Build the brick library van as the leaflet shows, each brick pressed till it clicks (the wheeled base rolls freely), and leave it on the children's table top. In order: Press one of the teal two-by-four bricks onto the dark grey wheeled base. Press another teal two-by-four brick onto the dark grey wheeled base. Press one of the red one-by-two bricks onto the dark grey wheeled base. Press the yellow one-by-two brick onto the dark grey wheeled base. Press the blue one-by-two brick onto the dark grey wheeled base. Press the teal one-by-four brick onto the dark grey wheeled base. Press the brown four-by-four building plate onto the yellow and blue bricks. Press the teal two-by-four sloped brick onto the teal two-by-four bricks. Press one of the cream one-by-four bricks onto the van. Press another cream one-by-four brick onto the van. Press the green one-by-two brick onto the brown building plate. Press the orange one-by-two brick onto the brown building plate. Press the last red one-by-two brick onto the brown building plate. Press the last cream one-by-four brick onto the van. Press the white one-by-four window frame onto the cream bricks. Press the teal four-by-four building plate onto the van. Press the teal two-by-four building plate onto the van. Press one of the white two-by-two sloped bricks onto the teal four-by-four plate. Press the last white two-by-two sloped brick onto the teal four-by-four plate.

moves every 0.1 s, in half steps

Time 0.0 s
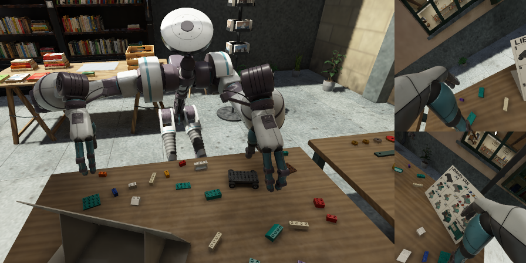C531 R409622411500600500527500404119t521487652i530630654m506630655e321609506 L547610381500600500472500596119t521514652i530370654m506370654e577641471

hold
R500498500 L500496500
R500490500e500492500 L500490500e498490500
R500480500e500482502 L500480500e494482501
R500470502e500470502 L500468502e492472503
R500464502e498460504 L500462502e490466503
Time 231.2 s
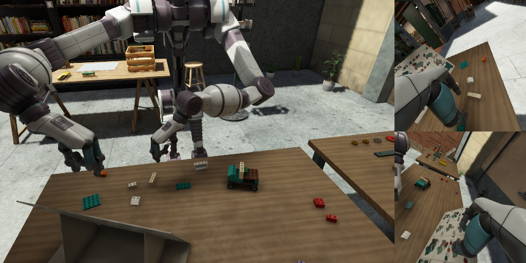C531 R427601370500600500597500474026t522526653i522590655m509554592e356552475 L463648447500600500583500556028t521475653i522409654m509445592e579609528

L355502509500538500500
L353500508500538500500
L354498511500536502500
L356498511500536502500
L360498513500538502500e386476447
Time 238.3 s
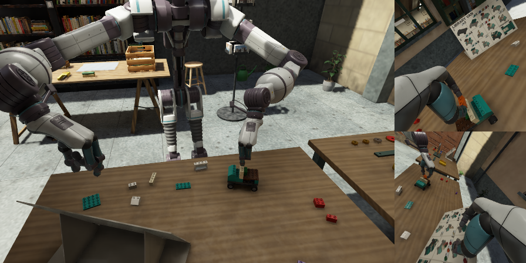C531 R427601370500600500597500474026t522526653i522590655m509554592e355552475 L551646438500600500522500597012t522464652i523419654m509444579e625583555

L562518500500482498500
L528526499
L508530499
L500526500
hold
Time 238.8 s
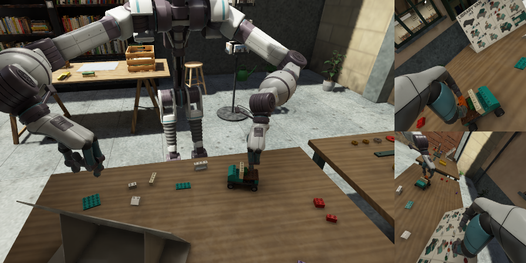C531 R427601370500600500597500474026t522526653i522590655m509554592e355552475 L557653438500600500517500599012t522464652i523419654m509444579e626584559

L500502502500498500500
hold
hold
hold
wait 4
L498508502500498500500
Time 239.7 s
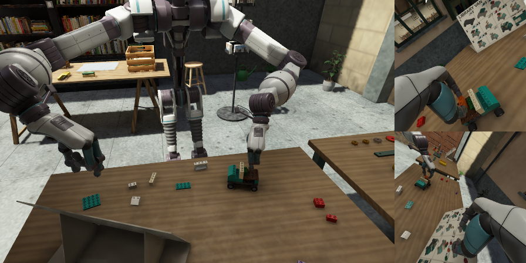C531 R427601370500600500597500474026t522526653i522590655m509554592e355552475 L557652439500600500516500599012t522464652i523419654m509444579e626584559

L498516502500496500500
L498522504500496500500
L500520500
L500518500
L500514500
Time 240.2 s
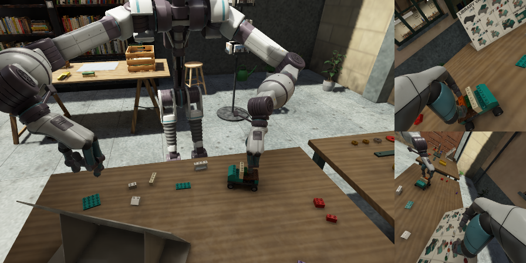C531 R427601370500600500597500474026t522526653i522590655m509554592e355552475 L556657439500600500514500599012t522464652i523419654m509444579e624586560

L498510500
L498508500
L498506500
hold
hold
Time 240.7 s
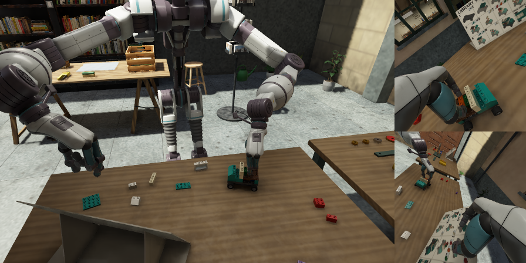C531 R427601370500600500597500474026t522526653i522590655m509554592e355552475 L556659439500600500514500599012t522464652i523419654m509444579e624587560

hold
L498502500
L498506502
L500506504
L499504506
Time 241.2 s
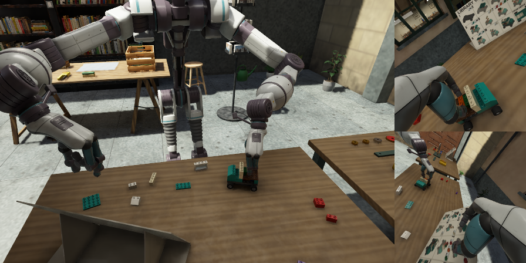C531 R427601370500600500597500474026t522526653i522590655m509554592e355552475 L556659439500600500514500599012t522464652i523419654m509444579e624588560

L501504506
L502504504
L502504500
L500504498
L500504500
